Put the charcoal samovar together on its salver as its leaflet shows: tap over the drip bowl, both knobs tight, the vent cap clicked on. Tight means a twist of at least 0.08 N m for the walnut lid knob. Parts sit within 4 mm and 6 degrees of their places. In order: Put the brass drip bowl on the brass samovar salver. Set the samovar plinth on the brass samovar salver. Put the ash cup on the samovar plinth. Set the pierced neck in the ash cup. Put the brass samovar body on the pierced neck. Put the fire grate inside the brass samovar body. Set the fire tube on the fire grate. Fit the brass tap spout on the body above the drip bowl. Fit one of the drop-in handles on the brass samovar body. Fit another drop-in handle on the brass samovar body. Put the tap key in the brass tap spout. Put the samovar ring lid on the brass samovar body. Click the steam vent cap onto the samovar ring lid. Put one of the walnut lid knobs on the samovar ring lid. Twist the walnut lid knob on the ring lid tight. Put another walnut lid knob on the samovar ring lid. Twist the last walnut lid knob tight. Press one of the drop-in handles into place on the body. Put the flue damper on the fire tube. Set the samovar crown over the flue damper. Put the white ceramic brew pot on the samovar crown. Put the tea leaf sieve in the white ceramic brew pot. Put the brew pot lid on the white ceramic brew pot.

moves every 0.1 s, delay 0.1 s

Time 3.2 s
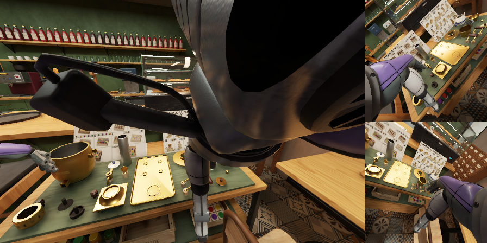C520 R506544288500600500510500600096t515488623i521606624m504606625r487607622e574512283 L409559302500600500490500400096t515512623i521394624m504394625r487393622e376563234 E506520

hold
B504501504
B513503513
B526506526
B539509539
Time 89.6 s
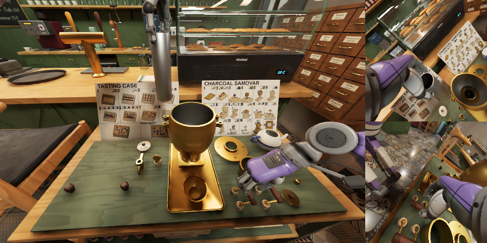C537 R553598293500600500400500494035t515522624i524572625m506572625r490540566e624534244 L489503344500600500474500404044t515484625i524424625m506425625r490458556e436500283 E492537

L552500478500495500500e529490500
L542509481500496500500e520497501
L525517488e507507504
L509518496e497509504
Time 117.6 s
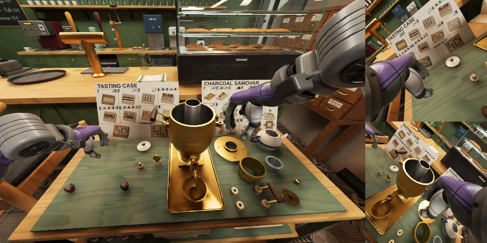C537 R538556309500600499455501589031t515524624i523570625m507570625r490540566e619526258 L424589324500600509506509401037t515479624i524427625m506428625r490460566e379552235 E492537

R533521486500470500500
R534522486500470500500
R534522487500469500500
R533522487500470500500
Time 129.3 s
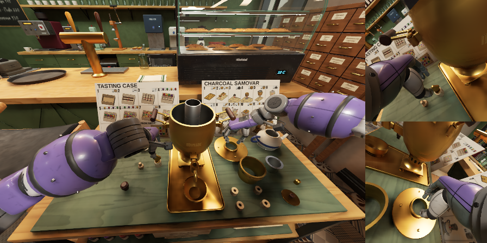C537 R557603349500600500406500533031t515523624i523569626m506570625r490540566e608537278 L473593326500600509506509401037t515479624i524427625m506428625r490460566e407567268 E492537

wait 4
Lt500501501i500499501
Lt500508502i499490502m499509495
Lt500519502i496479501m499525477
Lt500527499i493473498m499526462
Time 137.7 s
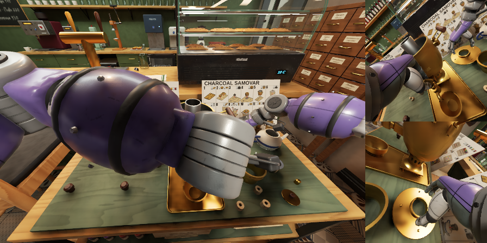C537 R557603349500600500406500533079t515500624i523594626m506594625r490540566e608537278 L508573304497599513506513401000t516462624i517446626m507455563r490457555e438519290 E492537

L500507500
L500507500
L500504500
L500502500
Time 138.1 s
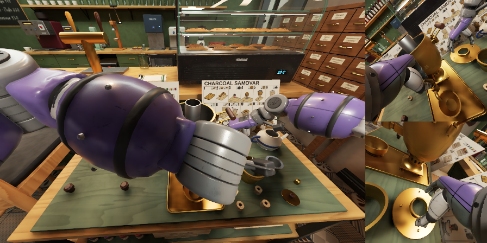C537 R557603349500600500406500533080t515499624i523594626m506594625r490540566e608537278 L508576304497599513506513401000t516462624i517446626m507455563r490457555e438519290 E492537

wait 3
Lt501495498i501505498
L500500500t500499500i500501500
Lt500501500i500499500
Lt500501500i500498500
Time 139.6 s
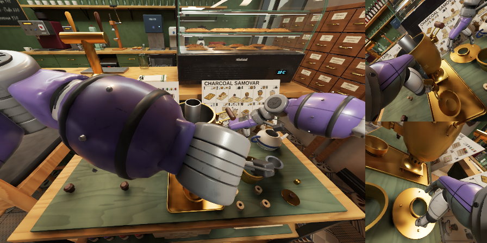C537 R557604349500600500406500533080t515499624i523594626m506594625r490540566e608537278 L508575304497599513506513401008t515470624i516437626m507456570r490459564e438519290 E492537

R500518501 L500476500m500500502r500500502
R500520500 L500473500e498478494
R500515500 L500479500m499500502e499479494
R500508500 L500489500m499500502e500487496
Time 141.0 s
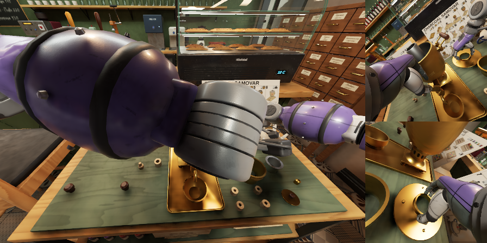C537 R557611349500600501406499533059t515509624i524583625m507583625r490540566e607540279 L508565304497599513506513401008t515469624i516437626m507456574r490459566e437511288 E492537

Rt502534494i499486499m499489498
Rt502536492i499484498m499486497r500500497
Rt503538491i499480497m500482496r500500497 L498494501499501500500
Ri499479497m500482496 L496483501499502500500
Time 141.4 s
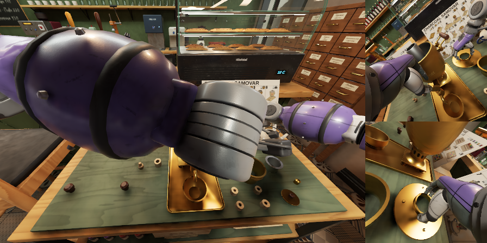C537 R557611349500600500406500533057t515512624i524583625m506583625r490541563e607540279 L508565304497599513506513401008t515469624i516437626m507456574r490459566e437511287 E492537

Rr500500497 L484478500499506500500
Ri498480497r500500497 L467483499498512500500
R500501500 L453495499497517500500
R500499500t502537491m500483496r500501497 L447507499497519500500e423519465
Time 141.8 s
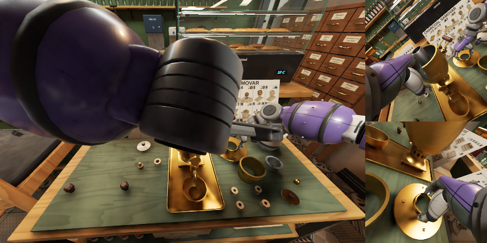C537 R557611349500600500406500533056t515511624i524583625m506582625r490541559e606540279 L499557303499599511494511401008t515469624i516437626m507456574r490459566e418511281 E492537

R500494500 L447514499497519500500
R500486500t502535492i498481498m500484497 L446516499496520500500
R500473501i498482498r500501499 L447517499496520500500
R502461501t503534493m499485497 L448519498497519501500
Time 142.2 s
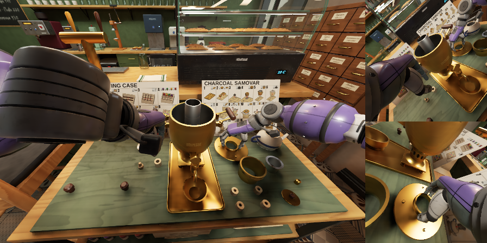C537 R557608349500600500406500533056t515511624i524583625m507582625r490542557e608538278 L477563303501600506466506406008t515469624i516437626m507456574r490459566e390522260 E492537

R504451501r500501499e505481495 L451524498497518501500
R507444502t503533493e504480496 L453531499497517501500
R507443502e502481498 L460537499498515501500
R507442502e500482499 L466544500498513501500
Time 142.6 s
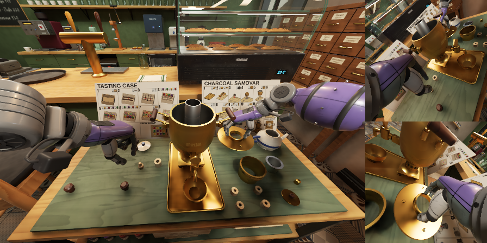C537 R559588349500600500406500533056t515511625i524583625m506582625r490543556e609531276 L457574302501600502444502417008t515469624i516437626m507456574r490459566e378531240 E492537

R508441502e499482500 L474548500499510501500
R508444502e497483502 L482549500500506501500
R507444502e494480505 L489545499500504501500
R506442502 L494537499
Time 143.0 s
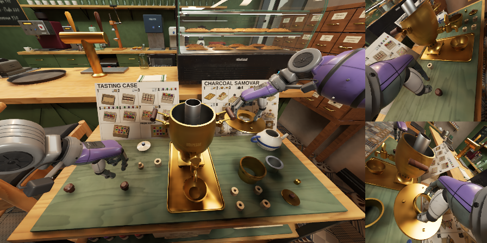C537 R562565350500600500406500533056t516511625i524583625m506582625r490543556e608524276 L447593302500600500434500425008t515469624i516437626m507456574r490459566e377537233 E492537

R503441501 L498523500
R499442500 L500511500
R491444498
R481447496e484474507 L500500500500500500500
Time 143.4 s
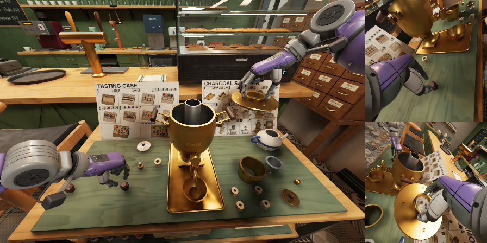C537 R563541350500600500406500533056t516511625i524583625m506582625r490543556e604516279 L447602302500600500433500426008t515469624i516437626m507456574r490459566e377539234 E492537

R470455493
R459463490
R451474488
R447483487e487487505
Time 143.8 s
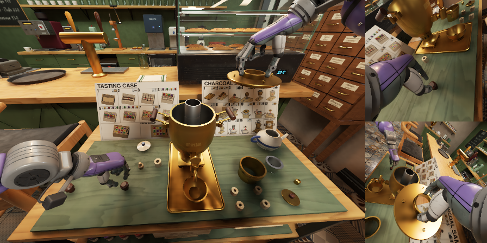C537 R550524347500600500406500533056t516511625i524583625m505582625r490543556e598507282 L447602302500600500433500426008t515469624i516437626m507456574r490459566e377539234 E492537

R446491486e486488507
R446495486e485489507
R446500486e484492508
R446506486e484495509
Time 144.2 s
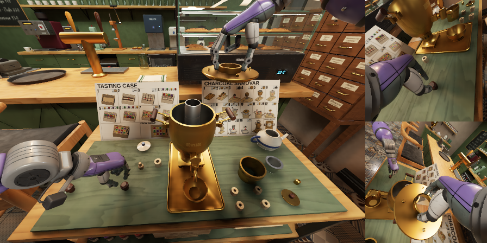C537 R527521342501600500406501533056t516511625i524583625m505582625r490543556e591503285 L447602302500600500433500426008t515469624i516437626m507456574r490459566e377539234 E492537

R452516488e487499509
R462530491e492504508
R475538494499500501500e499511506
R488535497e503512504
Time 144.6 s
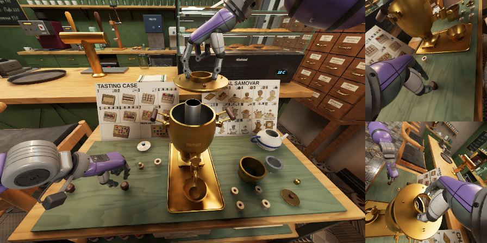C537 R509530337501600500406501533056t516511625i524583625m505582625r490543556e588504288 L447602302500600500433500426008t515469624i516437626m507456574r490459566e377539234 E492537

R497522499t501533492m501485496
R500509499
hold
hold
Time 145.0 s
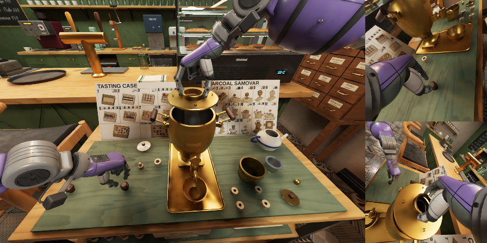C537 R507538336500600499406500533056t515512624i524583625m506582625r490543556e589507289 L447602302500600500433500426008t515469624i516437626m507456574r490459566e377539234 E492537

hold
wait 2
R500499500t503532493i497482497
hold
hold
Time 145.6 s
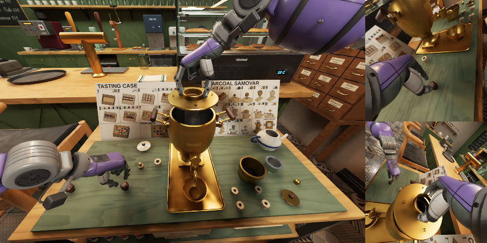C537 R507538337500600499406500533056t515511624i524583625m506582625r490543556e589507289 L447602302500600500433500426008t515469624i516437626m507456574r490459566e377539234 E492537

R501504500499500500500
R501509500
R501512500499500500500
R500513500
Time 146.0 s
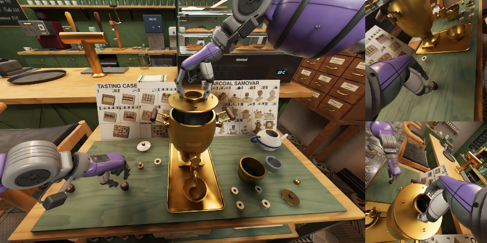C537 R507542337500600498406500533056t515511624i524583625m506582625r490543556e589509289 L447602302500600500433500426008t515469624i516437626m507456574r490459566e377539234 E492537

R500513499
R500513499
R500513500
R500514500
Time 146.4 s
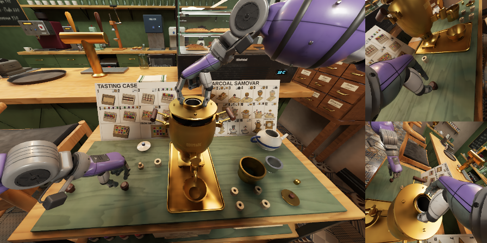C537 R507548337500600498406501533056t515511624i524583625m506582625r490543556e590511290 L447602302500600500433500426008t515469624i516437626m507456574r490459566e377539234 E492537

R500512500
R500510499e502502499
R500506499e501500499
Re501499499
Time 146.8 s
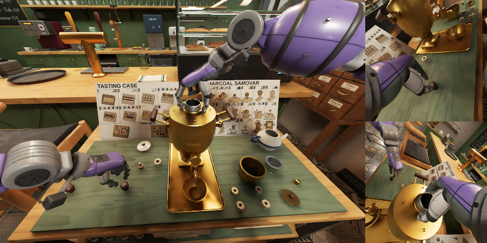C537 R507552336500600498406500533056t515511624i524583625m506582625r490543556e591512289 L447602302500600500433500426008t515469624i516437626m507456574r490459566e377539234 E492537

hold
L500500500
hold
hold
R500502500t501517498i499491499m501493499
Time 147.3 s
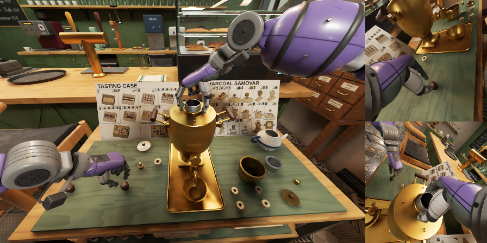C537 R507552336499600498406500533057t515511624i524583625m506582625r490543556e591512289 L447602302500600500433500426008t515469624i516437626m507456574r490459566e377539234 E492537

Rt501500500i500499500m500499500
Rt500499500i500501500m500501500
Rt500499500i500502500m500502500
Rt500499500i500502500m500502500
Rt500498500i500502500m500503500
Rt500491500i500507500m500509501r500499504
Rt500489500i500509500m500513501r500498506
Rt500492500i500507500m501513501r500498508
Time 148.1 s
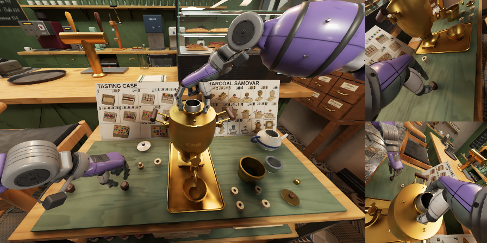C537 R507552336500600498406500533070t515504624i524590625m506587625r490542558e591513289 L447602302500600500433500426008t515469624i516437626m507456574r490459566e377539234 E492537

Rt500499500i500501500m501511500
R500498501t500503500i500498500m501507500r500500504
R500491501r500500502
R499484500m500499500
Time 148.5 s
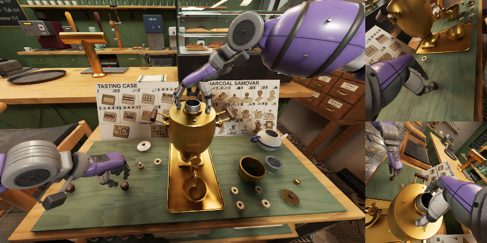C537 R508551337500600498406500533081t515500624i524593625m507600625r490541565e591512289 L447602302500600500433500426008t515469624i516437626m507456574r490459566e377539234 E492537

R500483499m500493500
R500487500m499492500
hold
Rr500500501
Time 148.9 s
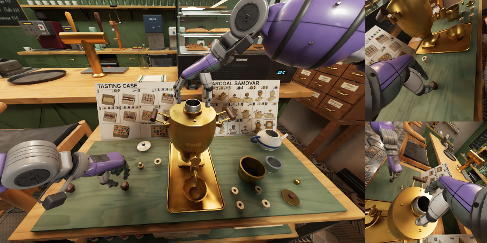C537 R507545336500600498406500533077t516501624i524592625m506593625r490540565e590510289 L447602302500600500433500426008t515469624i516437626m507456574r490459566e377539234 E492537

R500500500m500499500
hold
R502493499t499506500i500494500m500494500
R505480499500502500500t499511500i500488500m500489500
R516476495500505500500t500512500i500487500m500488500e510489488
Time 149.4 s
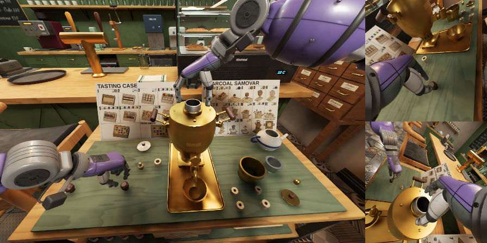C537 R508544336500600498406500533070t515504624i524589625m506589625r490540566e590509289 L447602302500600500433500426008t515469624i516437626m507456574r490459566e377539234 E492537

R534482490500510500500t500511500i500488500m500488500
R549494486500514500500t500510500i500489500m500488500e538509471
R555504484500516500500t500509500i500495500m500495500e542519467
R555511483500517500500t500502500i500496500m500496500e540525465
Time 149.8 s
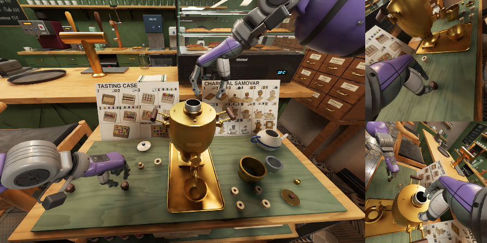C537 R523538332499600499412500548040t515518624i524573625m506573625r490540566e604511278 L447602302500600500433500426008t515469624i516437626m507456574r490459566e377539234 E492537

R555513483500517500500t500503500e536527463
R555513484500516499500i500498500m500497500r500500499e532524460
R555513484500516499500t501512498i499494499m500494499r500500497
R554512484500516499500t500502500i500499500m500499500r500500499
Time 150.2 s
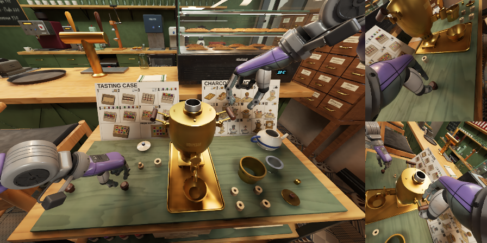C537 R546543325499600500426499567033t515522624i524571625m506571625r490540566e618521261 L447602302500600500433500426008t515469624i516437626m507456574r490459566e377539234 E492537

R554513484499517500500t500499500i500501500m500501500r500500501
R554514484499516500500
R554517484500516499500
R552520484500516499500
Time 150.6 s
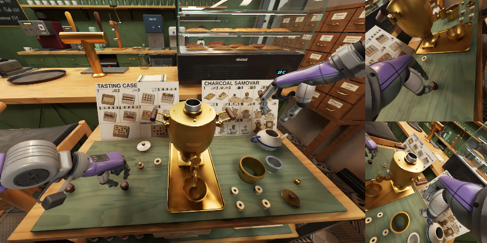C537 R568548318499600500444499583032t515524624i524570625m506570625r490540566e625532243 L447602302500600500433500426008t515469624i516437626m507456574r490459566e377539234 E492537

R551524485500515499500
R549530485499514499500
R545536486499513499500
R539540488500512499500
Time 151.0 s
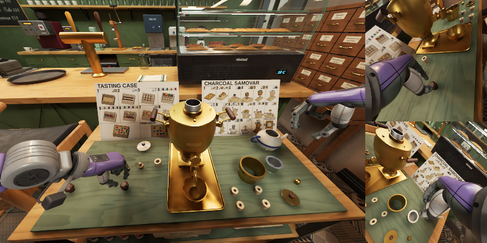C537 R589560312499600500463500593032t515523624i524570625m506570625r490540566e626539225 L447602302500600500433500426008t515469624i516437626m507456574r490459566e377539234 E492537

R535545490500511499500
R528549492500509499500e495512473
R523552493500507500500
R517554495501505500500
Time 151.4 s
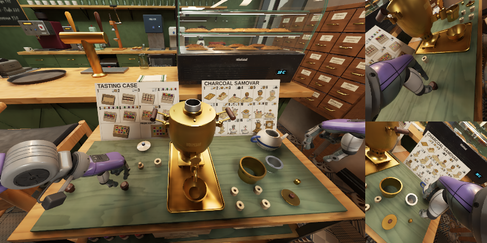C537 R603579308500600499477501597032t515523624i524570625m506570625r490540566e624544213 L447602302500600500433500426008t515469624i516437626m507456574r490459566e377539234 E492537

R512554496501503499500e497504490
R507551497500502499500e499503496
R503540499e500503500 Le500499500
R501526499500501500500
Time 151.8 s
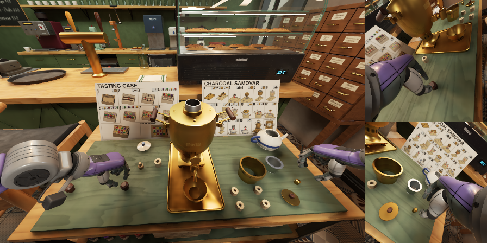C537 R607600306500600499481501598032t515523624i524570625m506570625r490540566e623544210 L447601302500600500433500426008t515469624i516437626m507456574r490459566e377539234 E492537

hold
hold
R500500500
hold
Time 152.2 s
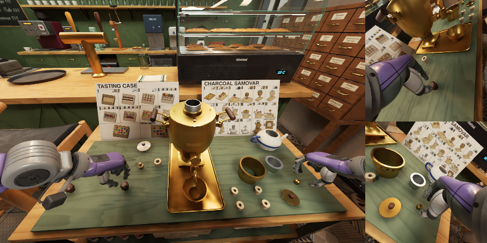C537 R607605307500600500482500598032t515523624i524570625m506570625r490540566e623545211 L447602302500600500433500426008t515469624i516437626m507456574r490459566e377539234 E492537

hold
hold
hold
R499509500
R499518500
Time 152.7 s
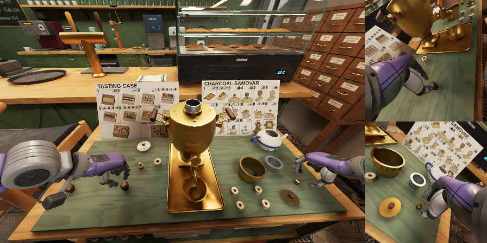C537 R607606307500600500482500598032t515523624i524570625m506570625r490540566e624545211 L447602302500600500433500426008t515469624i516437626m507456574r490459566e377539234 E492537

R499522500
R500520500
R500512500
hold
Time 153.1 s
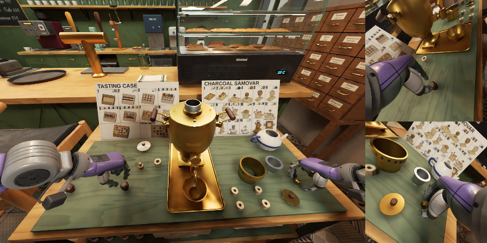C537 R607614307500600499482501598032t515523624i524570625m506570625r490540566e624545213 L447602302500600500433500426008t515469624i516437626m507456574r490459566e377539234 E492537

hold
R500500500
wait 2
Rt500505500i500496500m500496500
hold
Ri500496500m500496500
Rt500504500i500496500m500496500
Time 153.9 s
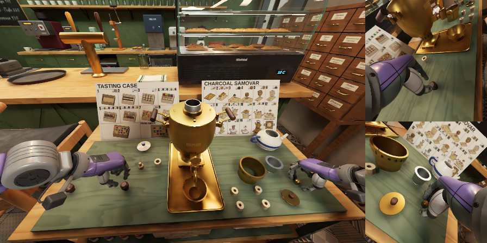C537 R607614307500600500482500598025t515527624i524567625m506567625r490540566e624544213 L447602302500600500433500426008t515469624i516437626m507456574r490459566e377539234 E492537

Rt500504500i500496500m500496500
Ri500496500m500496500
Rt500504500i500496500m500496500
Rt500504500i500496500m500496500
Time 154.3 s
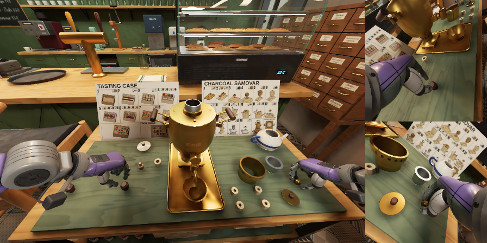C537 R607614307500600500482500598016t515531624i524562625m506562625r490540566e624544213 L447602302500600500433500426008t515469624i516437626m507456574r490459566e377539234 E492537

Rt500504500i500495500m500496500
Rt500504500i500495500m500496500
Rt499500500i500499500m501500500
Rt500508497i499497498m500497498r500500499
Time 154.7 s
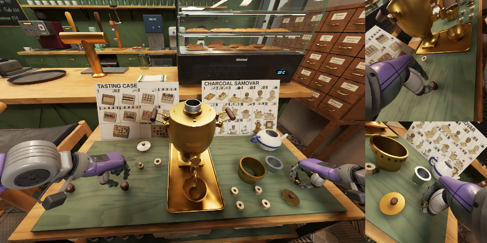C537 R607614307500600500482500598010t515534625i524559626m506559626r490540566e624544213 L447602302500600500433500426008t515469624i516437626m507456574r490459566e377539234 E492537

Rt502516494i498494497m500494496r500500497
Rt503521491i498490496m499491495
Rt502519493r500500497
Rr500500497
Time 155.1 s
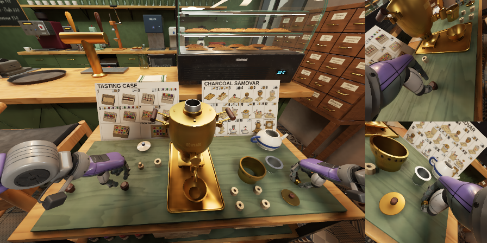C537 R607614307500600500482500598007t515537623i524559625m506558624r490541563e624544213 L447602302500600500433500426008t515469624i516437626m507456574r490459566e377539234 E492537

R500499500
R500497500r500500497e499504498
R500492500
R500485500r500501497
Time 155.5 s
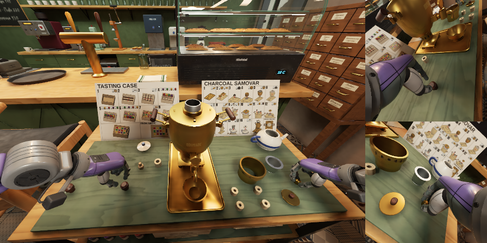C537 R607613307500600500482500598007t515537623i524559625m506558624r490541560e624545212 L447602302500600500433500426008t515469624i516437626m507456574r490459566e377539234 E492537

R499475500
R497464500500499500500
R494455501500498500500i498489496r500501498e499501498
R488448502500496500500e500501503
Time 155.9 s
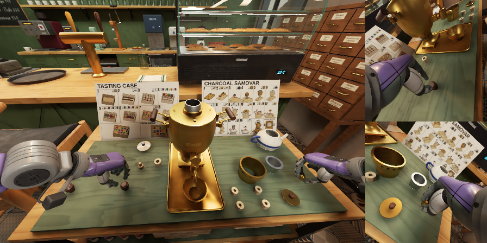C537 R606601307500600500481500598007t515537623i524559625m506558624r490542558e623545210 L447602302500600500433500426008t515469624i516437626m507456574r490459566e377539234 E492537

R481447504500494500500e502498510
R474450505499492500500e504495517
R467455506499490500500
R462460506500488500500
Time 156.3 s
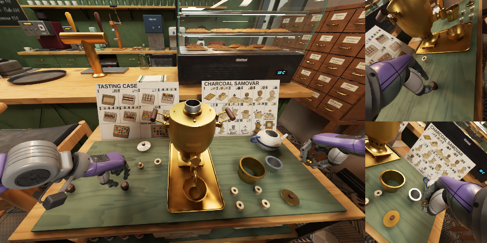C537 R598580308501600500472500596007t515537623i524559625m506558624r490542556e625544216 L447602302500600500433500426008t515469624i516437626m507456574r490459566e377539234 E492537

R456466506500487501500
R451471507500485501500
R449476508500484500500
R447479509500484500500
